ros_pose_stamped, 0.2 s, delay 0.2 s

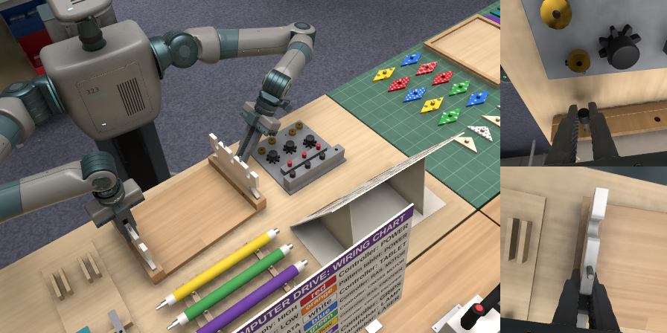R 521 -126 941, 0 0 -100, -16 99 0, 12. L 396 273 888, 9 -57 -82, 99 16 0, 16. Base. Camera 1225 -96 1902, -59 28 -76, 49 87 -6
right_pose: {position: {x: 0.5208, y: -0.1262, z: 0.9409}, orientation: {x: -0.081, y: 0.997, z: -0.002, w: 0.001}}
right_gripper: {position: 0.0119}
left_pose: {position: {x: 0.3963, y: 0.2728, z: 0.8884}, orientation: {x: 0.619, y: 0.726, z: -0.196, w: 0.228}}
left_gripper: {position: 0.0163}
base: {forward: 0.0000, left: 0.0000, turn_left: 0.000}

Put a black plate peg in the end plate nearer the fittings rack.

right_pose: {position: {x: 0.5202, y: -0.1254, z: 0.9414}, orientation: {x: -0.081, y: 0.997, z: 0.001, w: 0.002}}
right_gripper: {position: 0.0004}
left_pose: {position: {x: 0.3976, y: 0.2686, z: 0.8894}, orientation: {x: 0.618, y: 0.726, z: -0.196, w: 0.229}}
left_gripper: {position: 0.0002}
